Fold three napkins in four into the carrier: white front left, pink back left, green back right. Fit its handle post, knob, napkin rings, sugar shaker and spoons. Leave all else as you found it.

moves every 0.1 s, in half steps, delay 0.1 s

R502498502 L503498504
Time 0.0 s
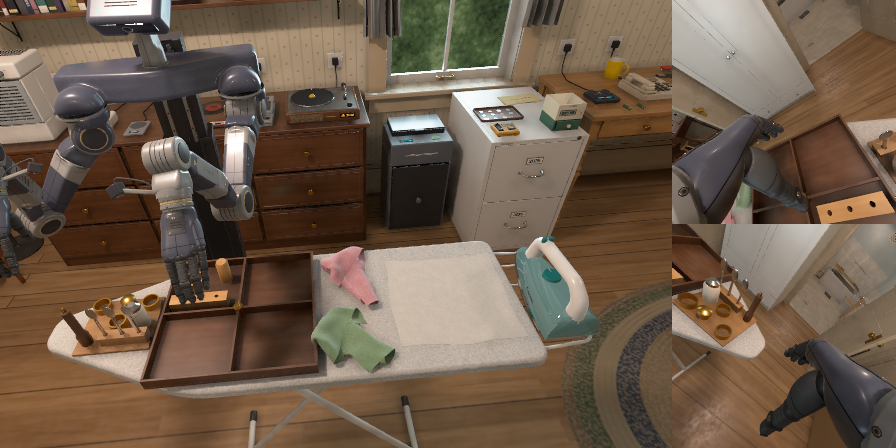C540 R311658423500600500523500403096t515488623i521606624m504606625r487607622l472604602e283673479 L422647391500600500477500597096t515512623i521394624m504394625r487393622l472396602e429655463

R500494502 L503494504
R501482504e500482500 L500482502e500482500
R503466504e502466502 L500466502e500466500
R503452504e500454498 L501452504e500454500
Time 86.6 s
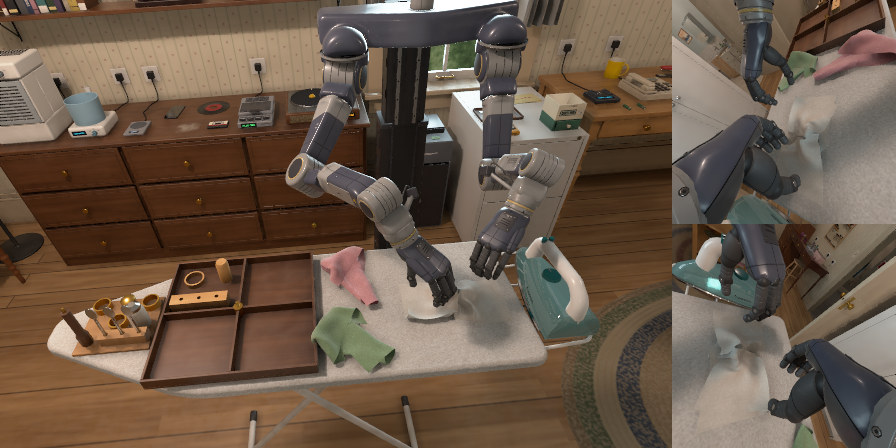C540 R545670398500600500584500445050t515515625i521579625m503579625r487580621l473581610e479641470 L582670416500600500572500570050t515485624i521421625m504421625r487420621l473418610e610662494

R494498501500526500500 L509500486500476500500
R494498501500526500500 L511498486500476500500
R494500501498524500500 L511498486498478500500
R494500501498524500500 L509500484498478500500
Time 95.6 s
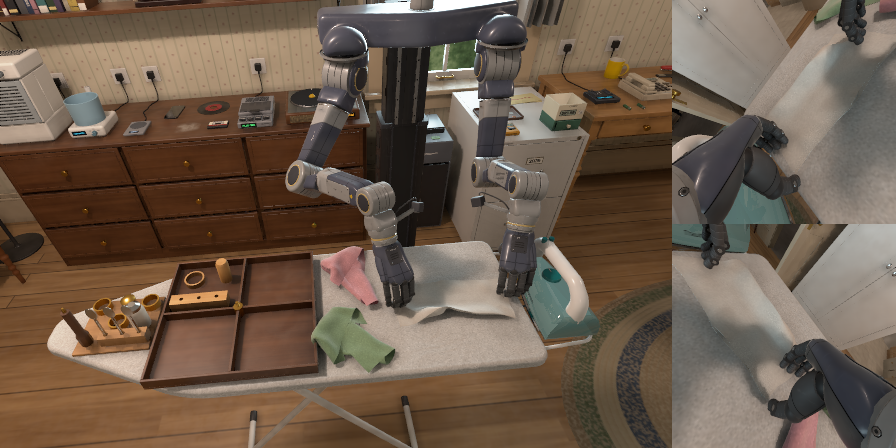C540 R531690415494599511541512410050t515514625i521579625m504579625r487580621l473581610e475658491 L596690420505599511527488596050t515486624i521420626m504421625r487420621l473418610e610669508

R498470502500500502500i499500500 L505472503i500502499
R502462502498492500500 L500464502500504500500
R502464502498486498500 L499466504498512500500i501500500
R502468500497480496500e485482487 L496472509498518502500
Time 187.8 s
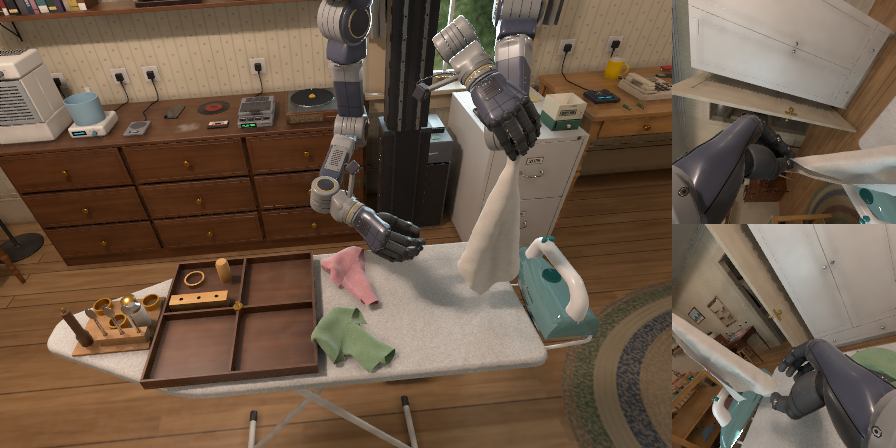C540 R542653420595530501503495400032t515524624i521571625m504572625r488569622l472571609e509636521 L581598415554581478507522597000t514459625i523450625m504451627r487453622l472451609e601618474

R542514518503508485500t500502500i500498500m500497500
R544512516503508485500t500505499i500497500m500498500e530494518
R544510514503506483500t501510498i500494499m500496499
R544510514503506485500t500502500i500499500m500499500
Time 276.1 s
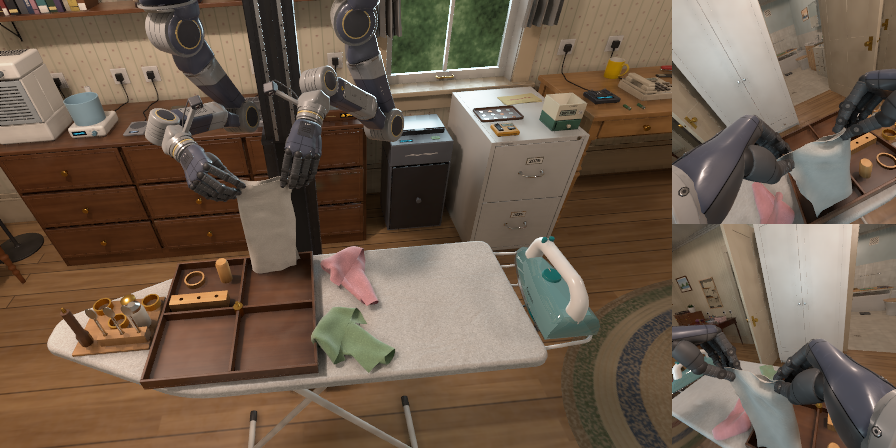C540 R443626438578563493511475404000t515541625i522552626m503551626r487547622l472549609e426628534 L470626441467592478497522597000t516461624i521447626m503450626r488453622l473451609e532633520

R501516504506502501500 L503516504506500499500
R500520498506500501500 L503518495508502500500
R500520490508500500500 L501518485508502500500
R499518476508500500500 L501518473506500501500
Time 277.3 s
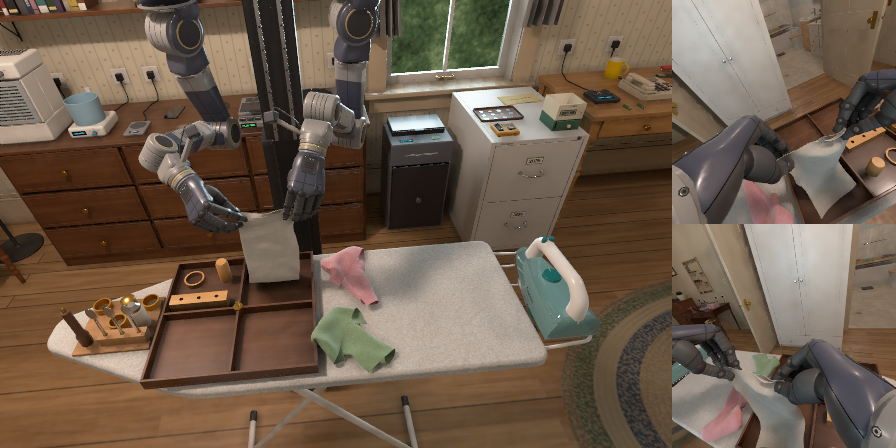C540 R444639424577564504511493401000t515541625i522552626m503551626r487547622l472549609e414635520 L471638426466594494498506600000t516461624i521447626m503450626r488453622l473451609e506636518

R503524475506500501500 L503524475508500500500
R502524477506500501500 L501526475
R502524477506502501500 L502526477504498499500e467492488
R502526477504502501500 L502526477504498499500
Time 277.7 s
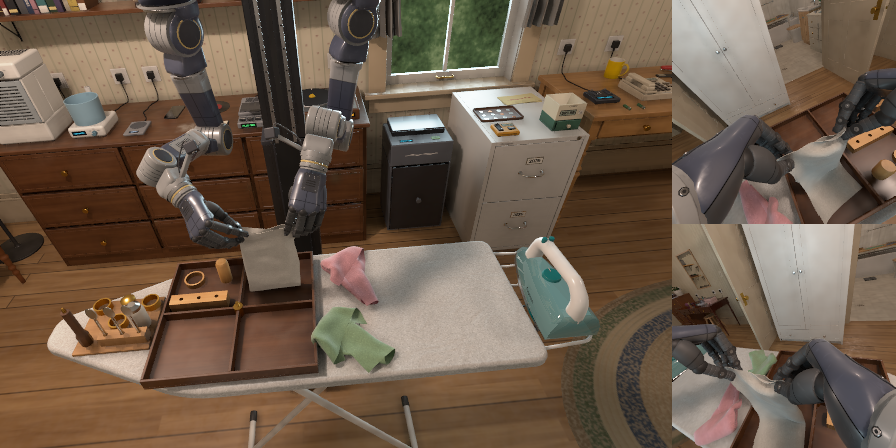C540 R445645418576564508511498401000t515541625i522552626m503551626r487547622l472549609e409636515 L472645420466594499498500600000t516461624i521447626m503449626r488453622l473451609e497635515

R502526477504500501500 L502526477504500501500
R502528477504500501500 L504528477504500501500
R502530479504500501500 L504528477504500499500
R502530481 L502528479
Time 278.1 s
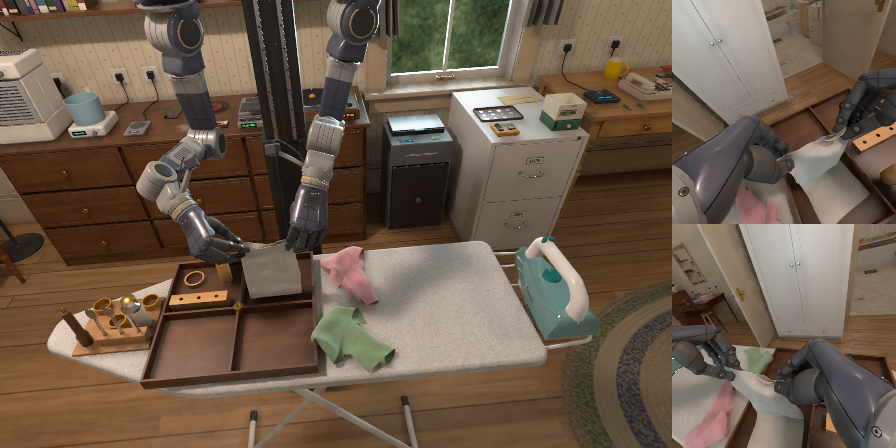C540 R445651412576564510511502401000t515541625i522552626m503551626r487547622l472549609e405636510 L472651414465594503497496600000t516461624i521447626m503449626r488453622l473451609e491633511

R502528481 L502528481
R503528483 L503530485
R501530484496500501500 L503530485498500500500
R501532485 L503532485496500501500
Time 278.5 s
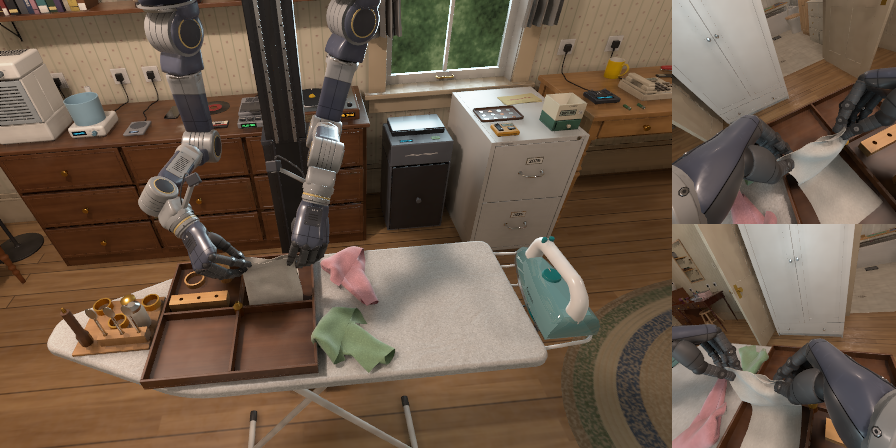C540 R445658408576564510511502401000t515541625i522552626m503551626r487547622l472549609e403636506 L472658410466594503498496600000t516461624i521447626m503449626r488453622l473451609e489633509

R501532485496502501500 L501532485
R502526489 L502526489496498501500
R501518494 L501516494
R500508498 L502508500
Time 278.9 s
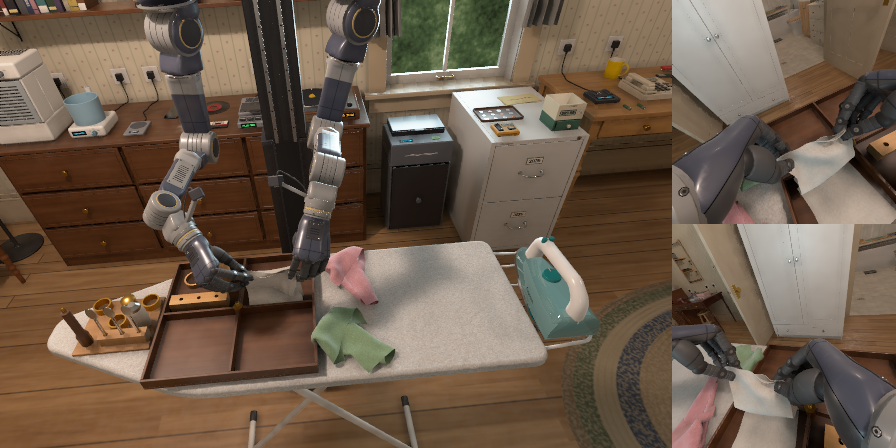C540 R446665404576565508511500401000t515541625i522552626m503551626r487547622l472549609e402636504 L473664406465594501497498600000t516461624i521447626m503449626r488453622l473451609e490633508

hold
hold
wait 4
R500498510496500499500 L500500512496500499500
R498498521490500500500 L500500520491500498500
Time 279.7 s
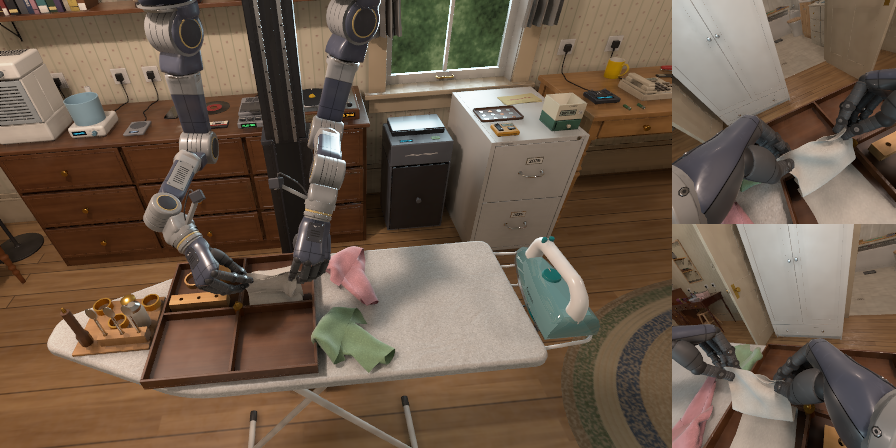C540 R446665404576565508511500401000t515541625i522552626m503551626r487547622l472549609e402636503 L473665406465594501497498600000t516461624i521447626m503449626r488453622l473451609e490633508

R498498531484500503500 L498500531485500499500
R497502537483500505500 L497500537482500500500
R498504539481500506500 L498502539482500500500
R497504537481500506500 L497504537484500499500
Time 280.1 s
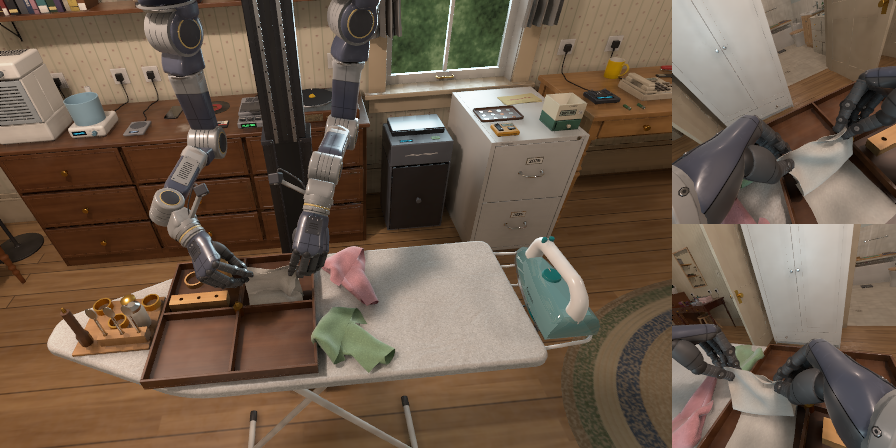C540 R445666410575566501511490401000t515541625i522552626m503551626r487547622l472549609e407636512 L472665412467594491497508600000t516461624i521447626m503449626r488453622l473451609e505636517

R497506535483500505500 L497506537484500499500
R494510534485500505500 L495508538484500499500e604482508
R495512536483502505500 L495512538484500499500
R493512538483502505500e542486537 L495512536484500499500
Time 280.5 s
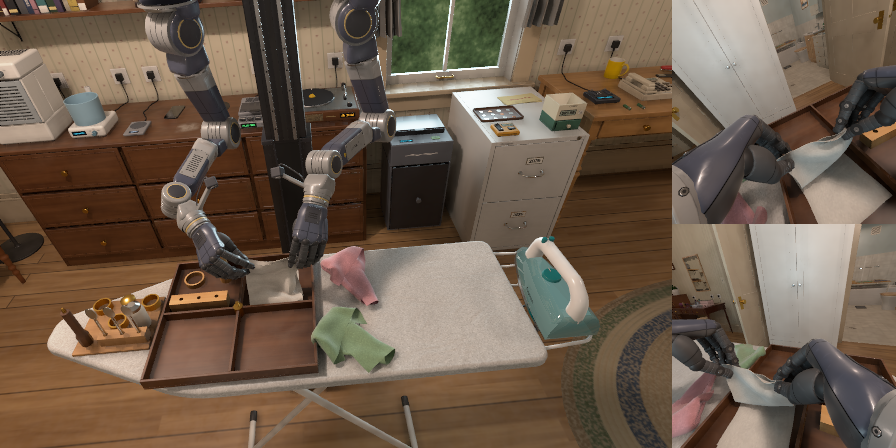C540 R444667417572569492511477403000t515541625i522552626m503551626r487547622l472549609e414634522 L471667419468592479497521598000t516461624i521447626m503449626r488453622l473451609e530634521

R495512538485502505500 L495514536485500499500
R495514536485502507500 L495516536487500498500
R494516534485502509500 L497518535487498496500
R496516531487502507500 L496518531487498496500
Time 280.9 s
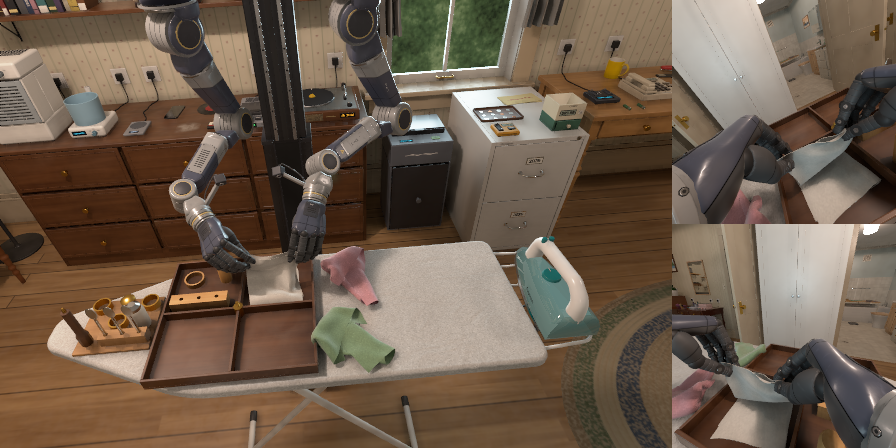C540 R443670424569570482511466407000t515541625i522552626m503551626r487547622l472549609e423631530 L470670426469590468498532595000t516461624i521447626m503450626r488453622l473451609e538630526

R497512525489502506500 L495514525489500496500
R498510519493502504500 L496510519491500498500
R496506511496500503500 L498506511
R499502504
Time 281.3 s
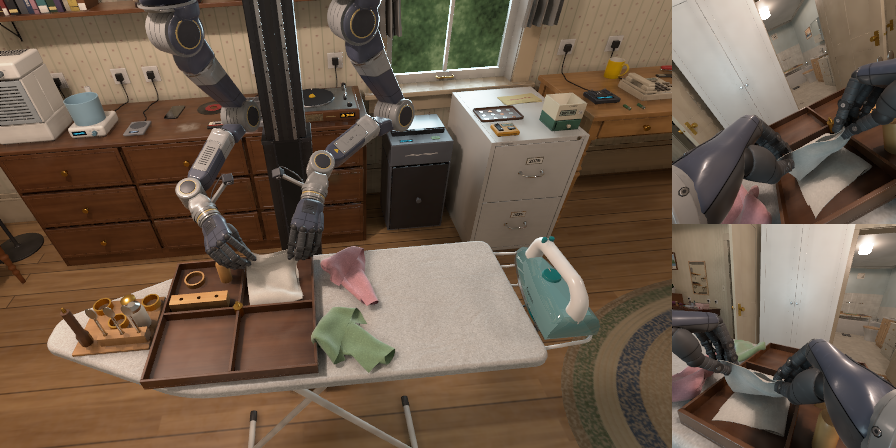C540 R442673429565571475511458410000t515541625i523552626m503551626r487547622l472549609e427628534 L469673431472588461498540591000t516461624i521447626m503450626r488453622l473451609e540629529

R500500500500500500500 L500498502
hold
R498498502
hold
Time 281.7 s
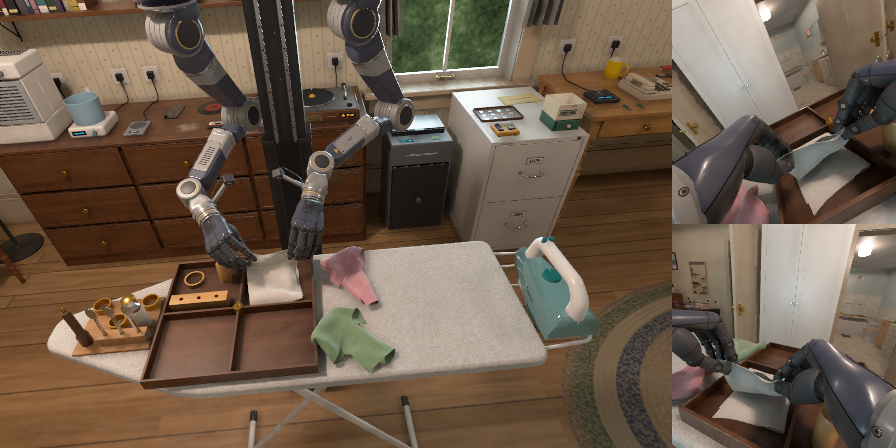C540 R442674430565572475511458410000t515541625i523552626m503551626r487547622l472549609e427628535 L469673432472587460498541591000t516461624i521447626m503450626r488453622l473451609e540629529

hold
hold
Re483502505
Re473502509
R498500502498500502500 L501500504
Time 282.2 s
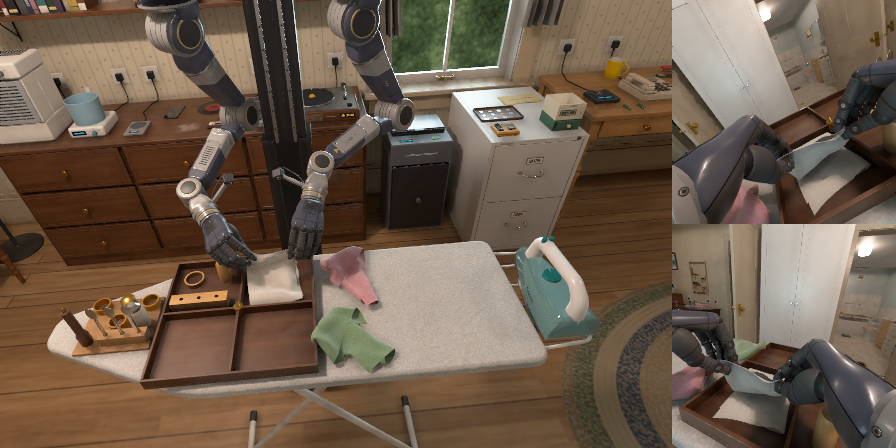C540 R442674430565572475511458410000t515541625i523552626m503551626r487547622l472549609e426628535 L469673432472587461498541591000t516461624i521447626m503450626r488453622l473451609e540629529

R499502504495500505500 L499504506498500500500
R500506508492500510500 L500508510495502503500
R500510512489500516500 L499512516491502506500
R501512514487498519500e500492518 L500516520491502506500
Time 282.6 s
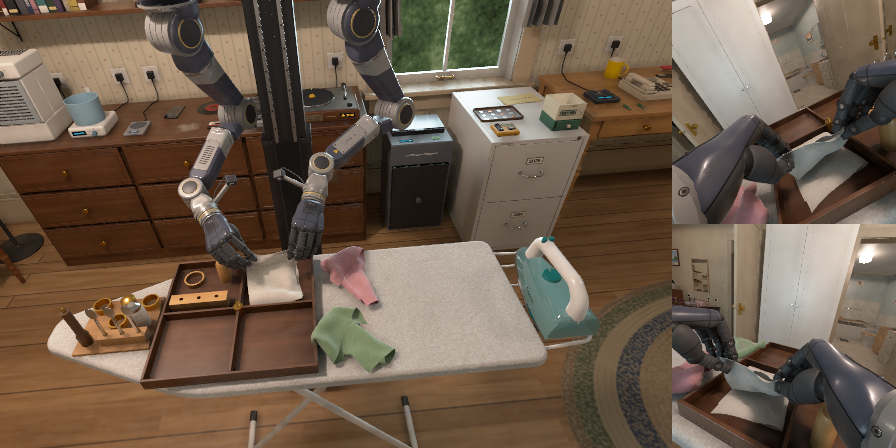C540 R442675431561574472514455412000t515541625i523552626m503551626r487547622l472549609e424627537 L469675433470586458498543590000t516461624i521447626m503450626r488453622l473451609e540628530

R501514514485498519500e490494520 L498516521491504504500
R499518515485500519500e490494520 L498518519493504504500
R496518513489500516500e497494515 L497518517
R498518511491500514500 L499516515498500502500
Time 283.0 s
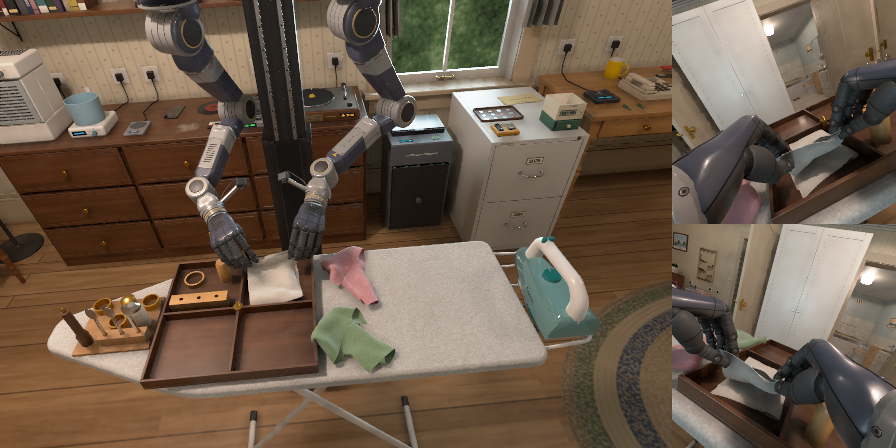C540 R442679433551578464521448417000t515541625i523552626m503551626r487547622l472549609e423626541 L468679437466582454499548588000t516461624i521447626m503450626r488453622l473451609e542627532

R500514508492500512500 L500514512
R499510504495500507500 L500510508
L501504504
hold
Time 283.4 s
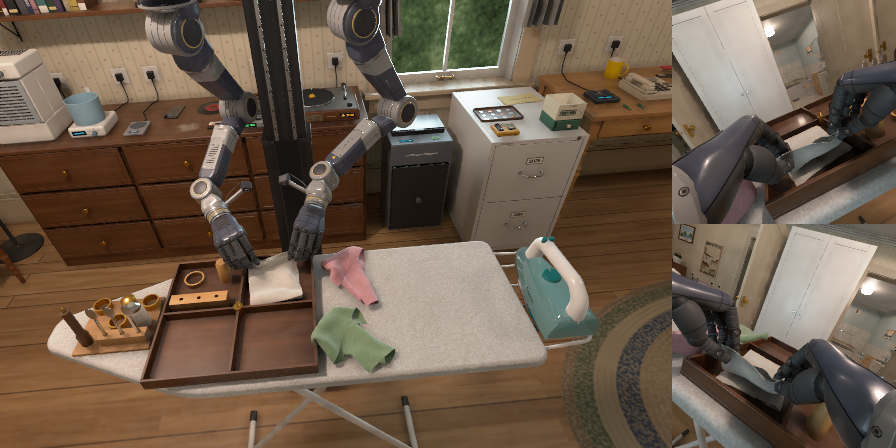C540 R442682434546580461525446419000t515541625i523552626m503551626r487547622l472549609e424625542 L467681439466582454498549587000t516461624i521447626m503450626r488453622l473451609e542627532

hold
R496492499504502497500 L503490495504500497500
R497484496509504492500 L506480489507498496500
R496476493514506489500 L506468480509498496500
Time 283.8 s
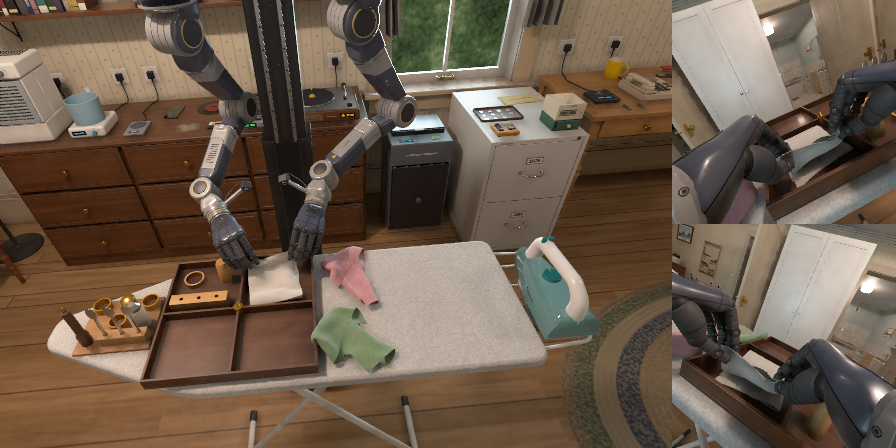C540 R442681434547580462523447418000t515541625i523552626m503551626r487547622l472549609e424625542 L468680438466583455498547588000t516461624i521447626m503450626r488453622l473451609e542627532

R496468489520508486500 L506458478512498498500
R495464487521508484500 L504452481514498497500
R495460487519506484500 L505450483514500497500
R498454488517502484500 L506448487512500500500
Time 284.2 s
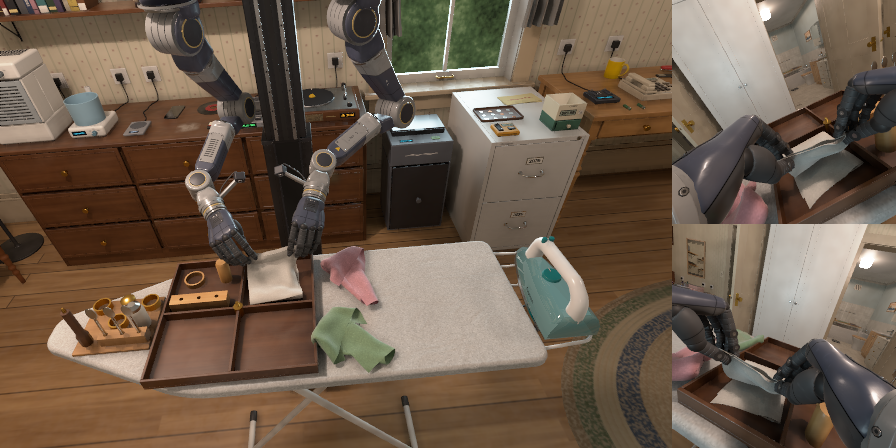C540 R442674432554579471514458411000t515541625i523552626m503551626r487547622l472549609e422625542 L469672434468587463498539592000t516461624i521447626m503450626r488453622l473451609e541628532

R500452488515498485500 L506448489512500500500
R498448488515496485500 L506448491512500500500
R498446490515496485500 L505448495512500500500
R499446494514496487500 L504448497510500500500
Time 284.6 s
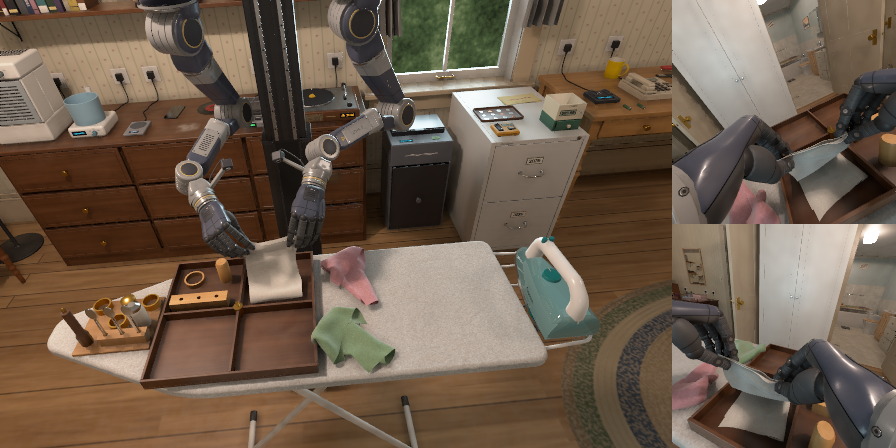C540 R443663430563575481511467406000t514541625i523552626m503551626r487547622l472549609e420628539 L470661431468590471497530595000t516461624i521447626m503450626r488453622l473451609e541629528

R500448498514496487500 L504448501510500500500e489506486
R500448502513496485500 L503448505510502500500e489506488
R501448506512498487500 L504450509510502500500
R502448510512498487500 L504450511509500502500
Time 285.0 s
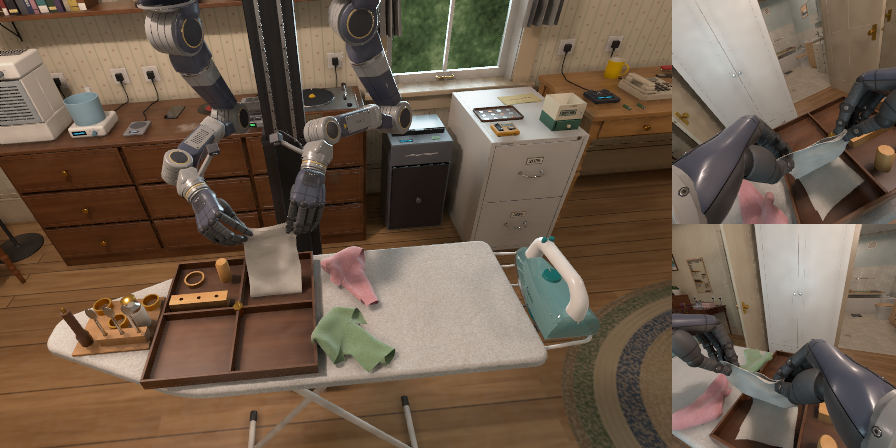C540 R443652429571570490511475404000t514541625i523552626m503551626r487547622l472549609e419630535 L471650432468592478498522597000t516461624i521447626m503449626r488453622l473451609e538630526

R503450514512496487500 L505452513508500500500
R503458514508498490500 L503462514508500500500
R502470512507498493500 L500472512
R502486508 L502484508502500500500
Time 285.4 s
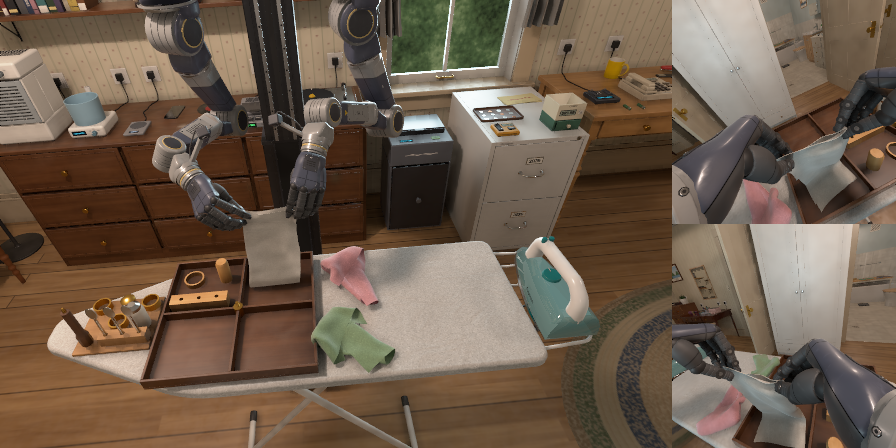C540 R444642432576565496511481402000t514541625i523552626m503551626r487547622l472549609e418631533 L472641434467593484497516599000t516461624i521447626m503449626r488453622l473451609e533632525

R499494504
hold
hold
R500500502
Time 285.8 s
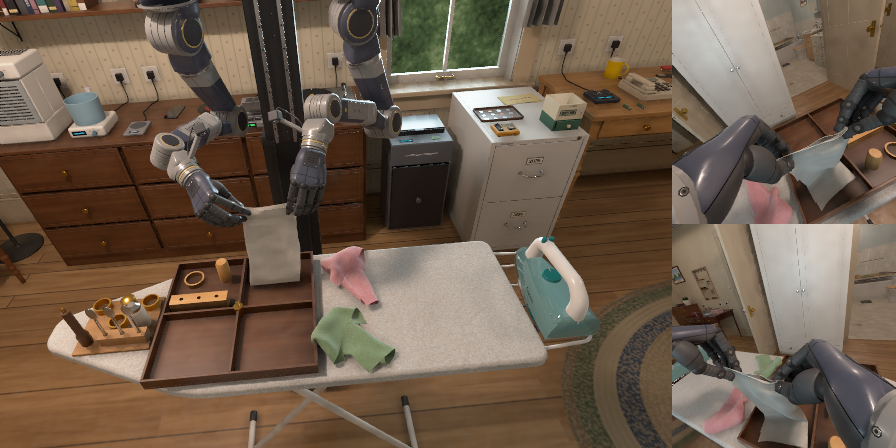C540 R444641432577564497511482402000t514541625i523552626m503551626r487547622l472549609e418631532 L472640435467593484497516599000t516461624i521447626m503449626r488453622l473451609e531633524

hold
hold
hold
hold
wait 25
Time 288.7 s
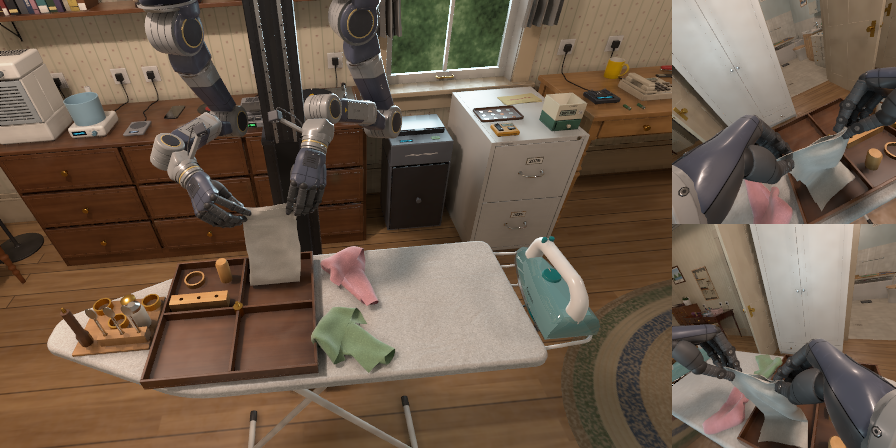C540 R444641432577564497511482402000t514541625i523552626m503551626r487547622l472549609e418631532 L472640435467593484497516599000t516461624i521447626m503449626r488453622l473451609e531633524

hold
hold
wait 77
R499492504 L501492504
R499484506498500498500 L499482506498500500500
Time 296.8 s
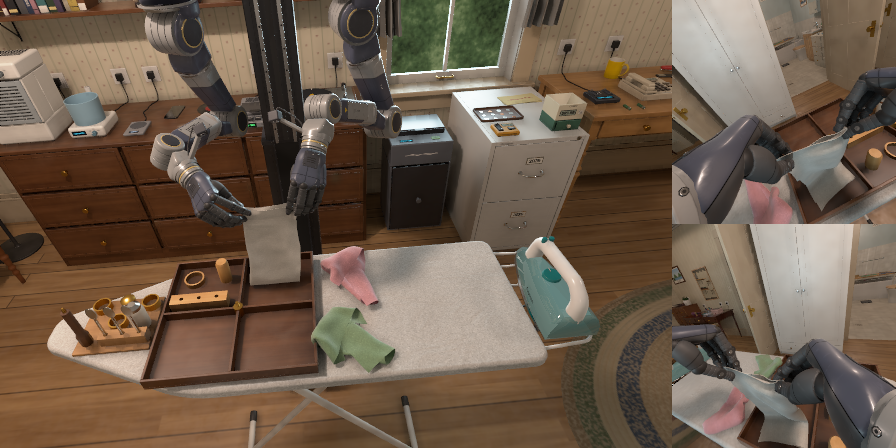C540 R444641432577564497511482402000t514541625i523552626m503551626r487547622l472549609e418631532 L472640435467593484497516599000t516461624i521447626m503449626r488453622l473451609e531633524

R500474508496500499500 L500474508496500501500
R498468513 L498468513496500501500
R499466515496500501500 L499466515496500499500
R497468515494500499500 L499466515496500499500
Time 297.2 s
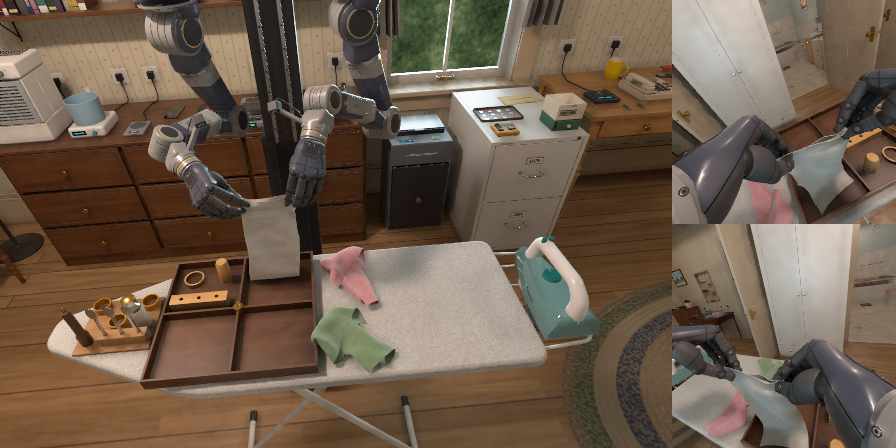C540 R444635434577563496511480403000t514541625i523552626m503551626r487547622l472549609e418630533 L472634436467593482497518598000t516461624i521447626m503449626r488453622l473451609e530633524

R497466517 L497466517496500499500
R498466521496500499500 L496466521496500499500
R499476525496500501500 L497474525496502501500
R497486525496500501500 L497484525496502501500e528492498
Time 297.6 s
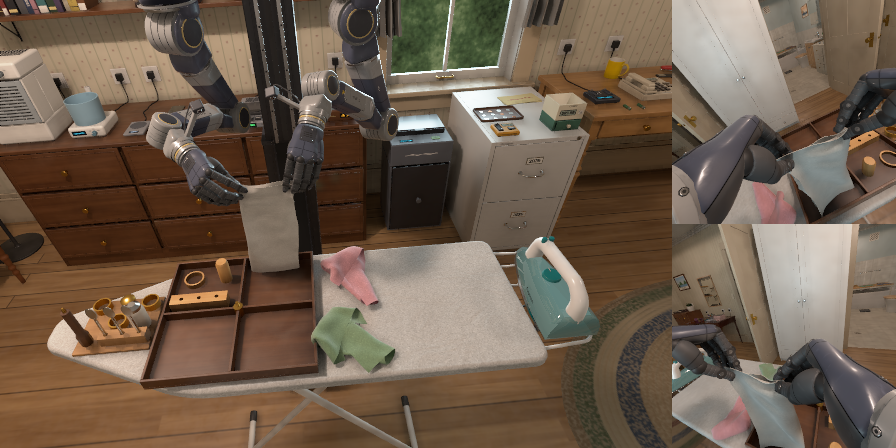C540 R444628438577563493511476403000t514541625i523551626m503551626r487547622l472549609e419629535 L471627440468592479497521598000t516461624i521447626m503449626r488453622l473451609e529634523

R499496525 L499496525e532492498
R500502520 L500502520e527492501
hold
R499500504 L499500504
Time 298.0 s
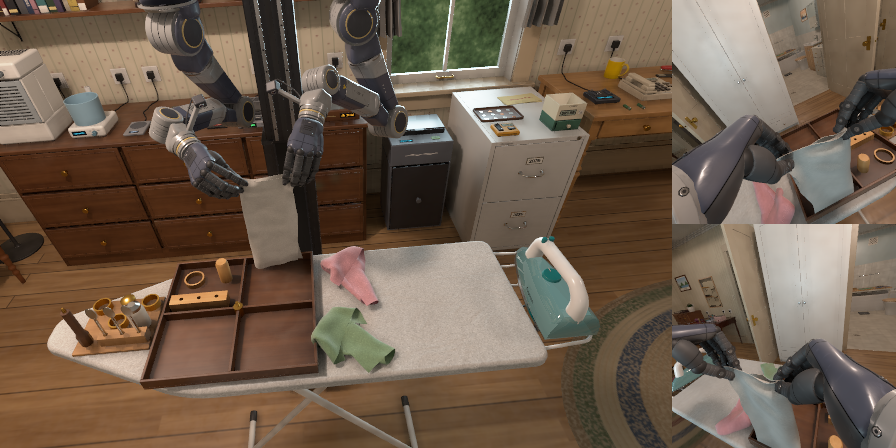C540 R444627442577563492511475404000t514541625i523551626m503551626r487547622l472549609e422627540 L471626444467592478498523597000t516461624i521447626m503449626r488453622l473451609e535632523

hold
hold
hold
hold
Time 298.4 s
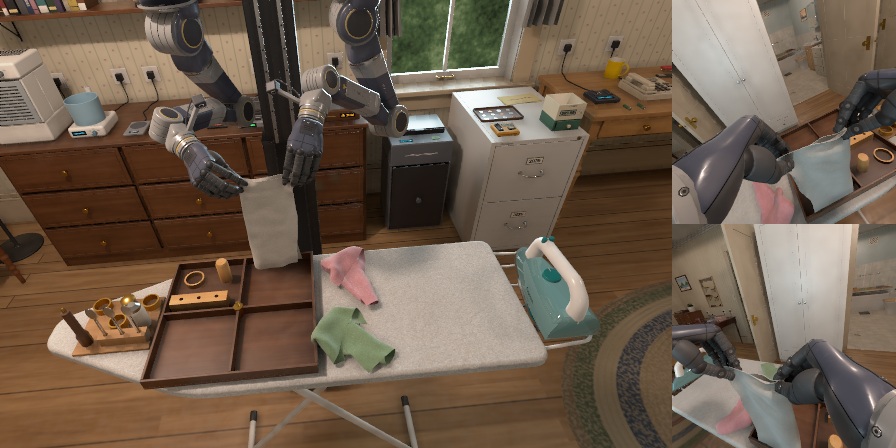C540 R443627442577563493511475404000t514541625i523551626m503551626r487547622l472549609e422626540 L471627444467592478498523597000t516461624i521447626m503449626r488453622l473451609e535632523

hold
hold
hold
hold
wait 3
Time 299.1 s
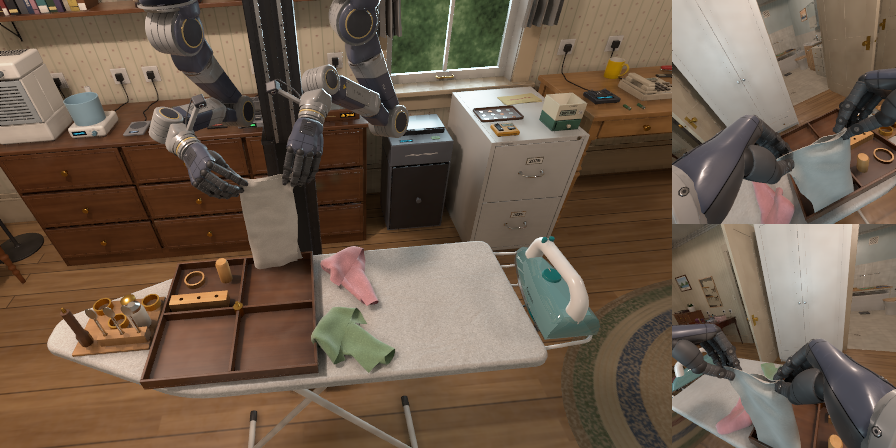C540 R444627442577563493511475404000t514541625i523551626m503551626r487547622l472549609e422626540 L471627444467592478498522597000t516461624i521447626m503449626r488453622l473451609e535632523

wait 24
R498508500 L500508500
R498516498 L500516498
R500520492 L500522492
R501524484502500500500 L501524485502498500500
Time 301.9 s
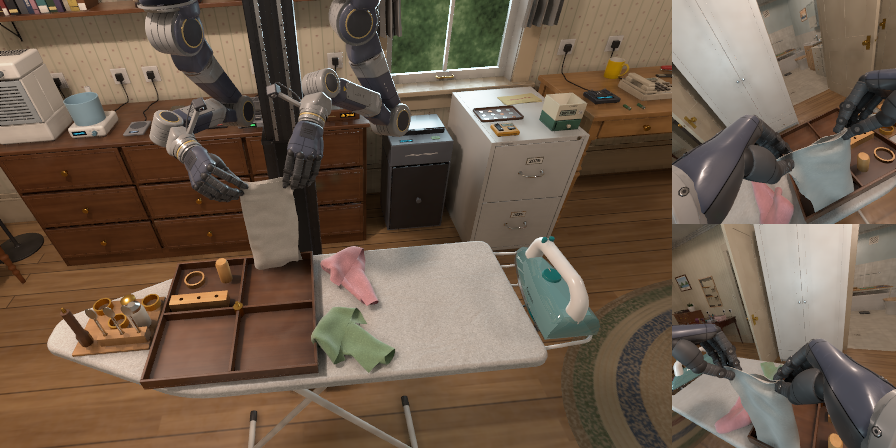C540 R443629441577563493511475404000t514541625i523551626m503551626r487547622l472549609e422626540 L471629443467592478498523597000t516461624i521447626m503449626r488453622l473451609e537631524

R500524480504500499500 L502524479504498501500
R500524478504500499500 L499522476504500501500
R502524477504500501500 L501522475504500499500
R502522477 L502524477504500499500
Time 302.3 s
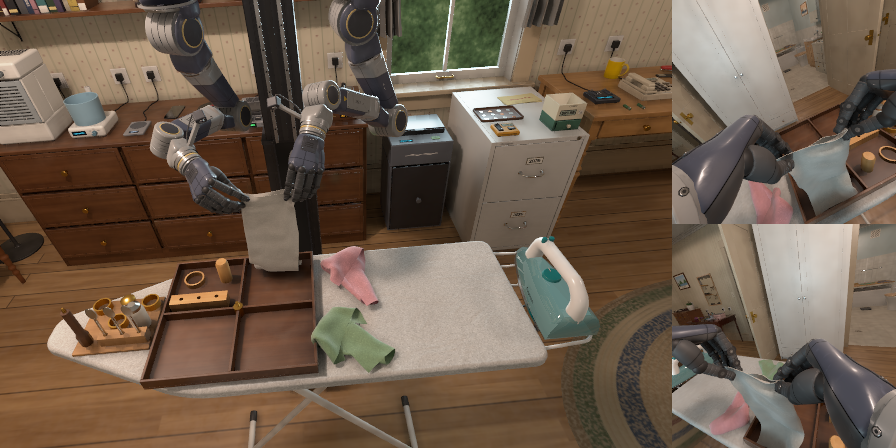C540 R444635436578563495511478403000t514541625i523551626m503551626r487547622l472549609e420629537 L471634439467592481497520598000t516461624i521447626m503449626r488453622l473451609e535632524

R500522478504502501500 L502522479
R500524480 L502522479502500502500
R502524479504500499500 L502522477504500501500
R502524479504500501500 L502522479504500499500
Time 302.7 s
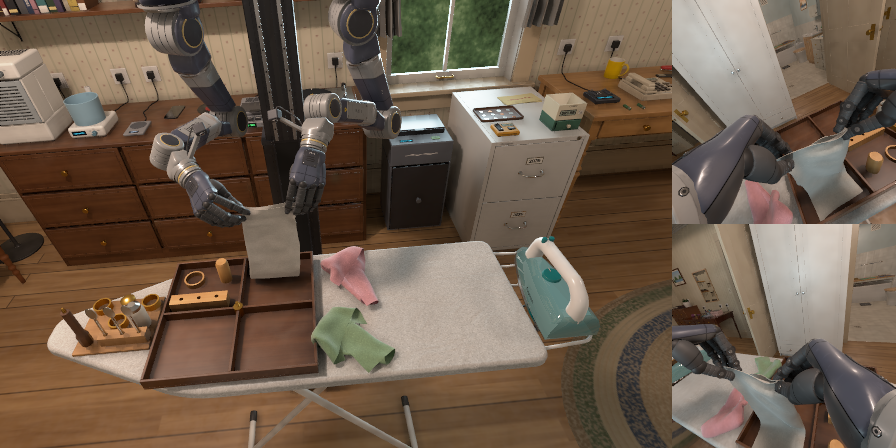C540 R444641431577563496511481402000t514541625i523551626m503551626r487547622l472549609e417631532 L472640433467593483497517599000t516461624i521447626m503449626r488453622l473451609e531633524

R499518484504500501500 L501518484504500499500
R500512490 L500512490
R499506496 L501506496
L502502502500500500500
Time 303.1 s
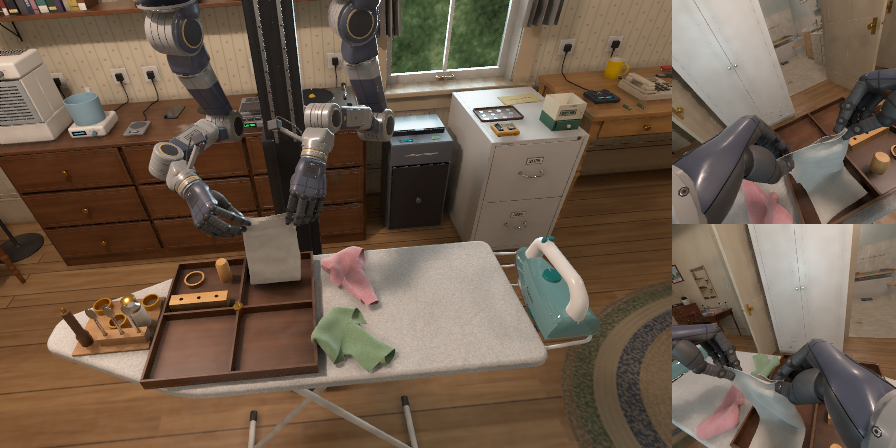C540 R444644427577563498511484402000t514541625i523552626m503551626r487547622l472549609e415633528 L472644430467593486498514599000t516461624i521447626m503449626r488453622l473451609e526634523

R500498502
L500498502
hold
hold
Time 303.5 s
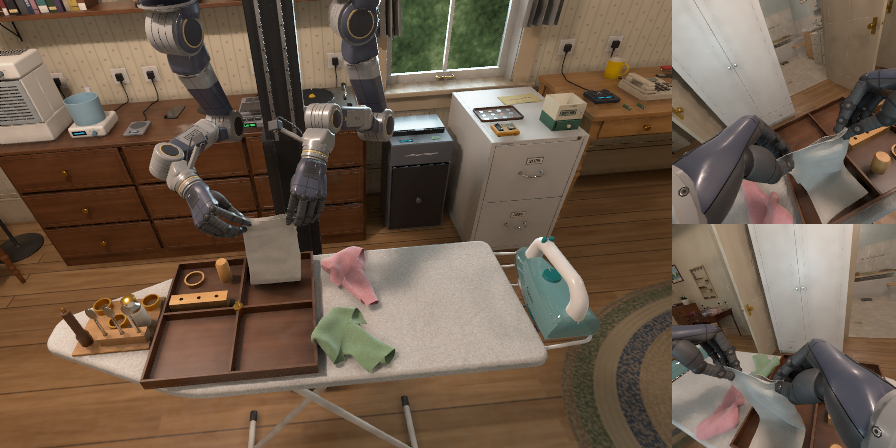C540 R445644427577564498511483402000t514541625i523552626m503551626r487547622l472549609e415633528 L472644430467593486498514599000t516461624i521447626m503449626r488453622l473451609e526634523

hold
hold
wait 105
R499504496502500500500 L499504496
R500512490 L500512490502500502500
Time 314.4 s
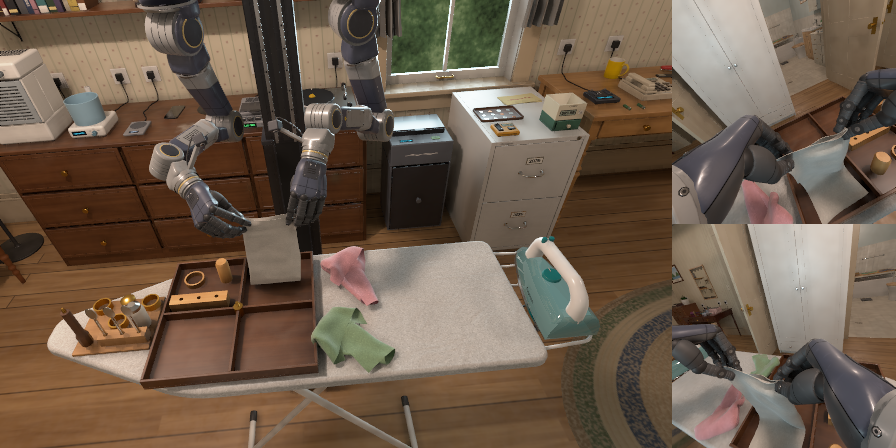C540 R445644427577564498511484402000t514541625i523551626m503551626r487547622l472549609e415633528 L472644429467593486498514599000t516461624i521447626m503449626r488453622l473451609e526634523

R500518482502500502500 L500518482504500501500
R501522475504500501500 L502522477506500501500
R501524473506500501500 L501524475
R501526473 L501524475504500499500
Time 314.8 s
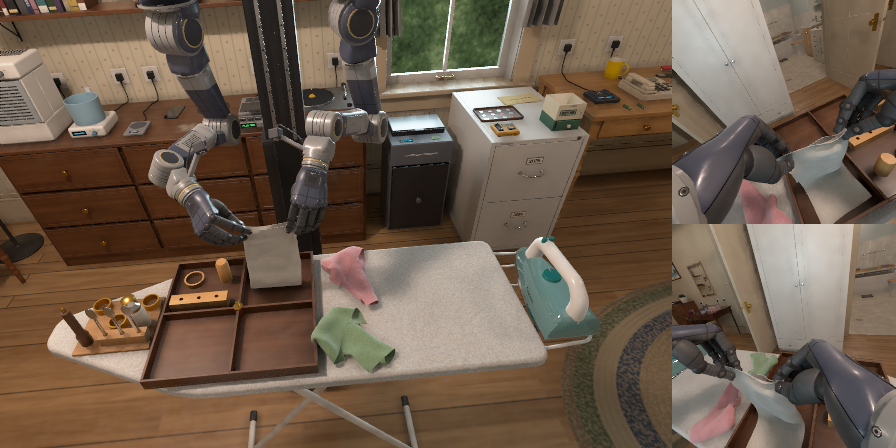C540 R445648423577564500511486402000t514541625i523551626m503551626r487547622l472549609e413634524 L472648425466594489498511599000t516461624i521447626m503449626r488453622l473451609e520635522

R501524475504502501500 L501524475506500499500
R501524475506502501500 L501524473506500501500
R499524474506500501500 L501524473506500501500
R499524474506500501500 L501524475506498501500
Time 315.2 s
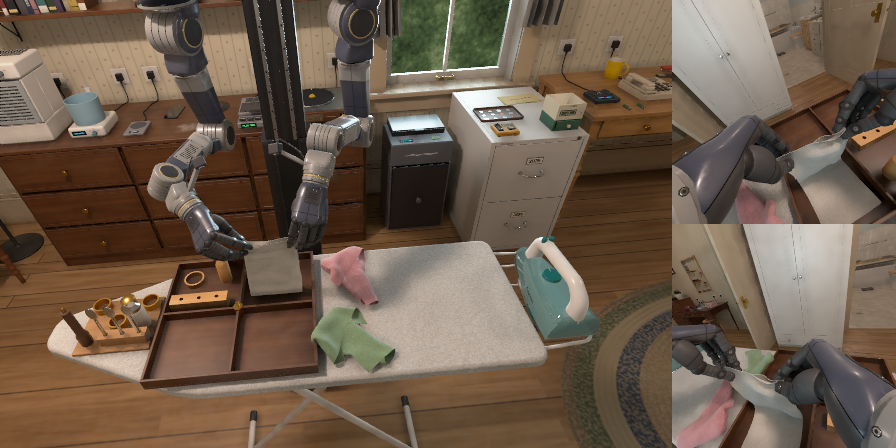C540 R445654417577564502511491401000t514541625i523552626m503551626r487547622l472549609e410635518 L472653419466594493498507600000t516461624i521447626m503449626r488453622l473451609e511636519

R499524476506500501500 L501526475506498501500e449496481
R501526475508500500500 L503526473506500501500
R501524473508502500500 L501524473506500501500
R499524474506502501500 L501522473506500499500
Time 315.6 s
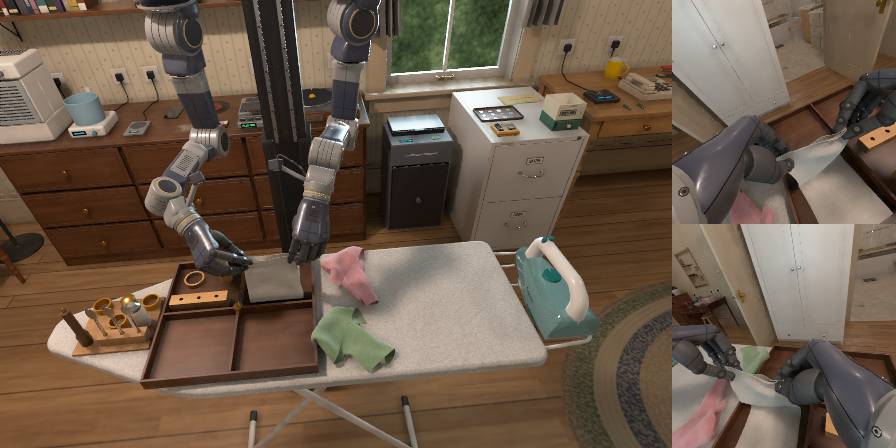C540 R445660411577564506511496401000t514541625i523552626m503551626r487547622l472549609e406636511 L472659413465594498497501600000t516461624i521447626m503449626r488453622l473451609e500635515

R499524476503500504500 L501522473
R501520475499500506500 L501522475
R502516479499500506500 L502516479
R501512485 L501510485
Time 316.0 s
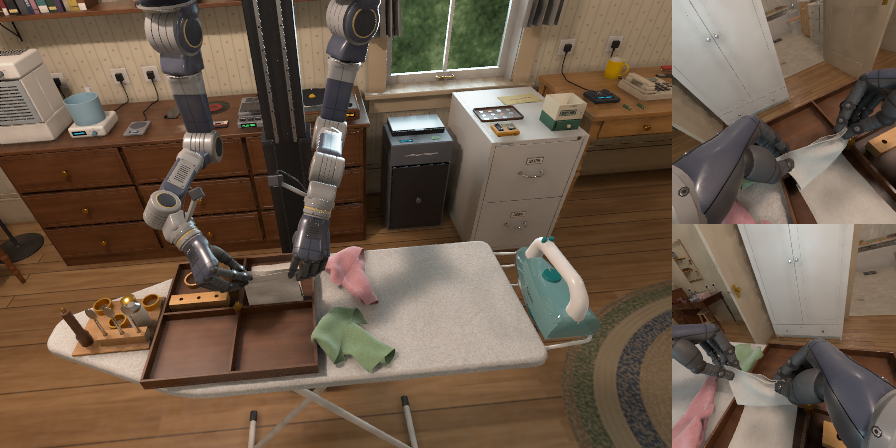C540 R445665405575565508511500401000t514541625i523552626m503551626r487547622l472549609e404636504 L472665407466594501498498600000t516461624i521447626m503449626r488453622l473451609e492634509

L501504494
hold
hold
hold
